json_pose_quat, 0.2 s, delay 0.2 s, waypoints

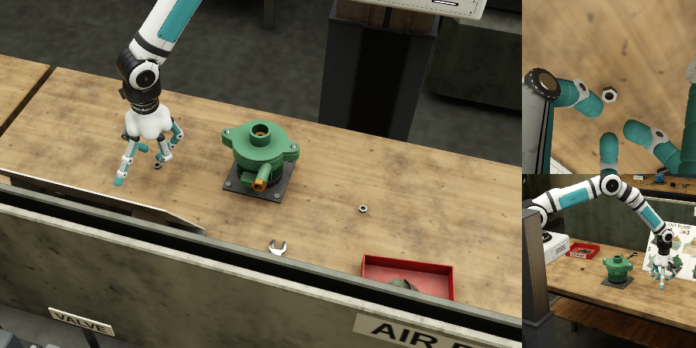R 522 -435 49, 0 0 -100, 0 100 0, 28, tips 0 -22 132, 109 -35 133, 13 17 132, -13 18 133, -113 -37 129. Base. Camera 1366 54 1090, -62 -17 -76, -27 96 1
{"arm": {"position": [0.522, -0.435, 0.049], "rotation": [0.000, 0.000, 1.000, 0.002], "gripper": 0.028, "thumb": [0.000, -0.022, 0.132], "index": [0.109, -0.035, 0.133], "middle": [0.013, 0.017, 0.132], "ring": [-0.013, 0.018, 0.133], "little": [-0.113, -0.037, 0.129]}, "base": [0.000, 0.000, 0.000]}

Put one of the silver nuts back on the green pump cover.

{"arm": {"position": [0.524, -0.433, 0.040], "rotation": [-0.001, 0.123, 0.992, 0.003], "thumb": [0.000, -0.022, 0.133], "index": [0.113, -0.036, 0.129], "middle": [0.013, 0.018, 0.133], "little": [-0.113, -0.037, 0.130]}, "base": [0.000, 0.000, -0.001]}
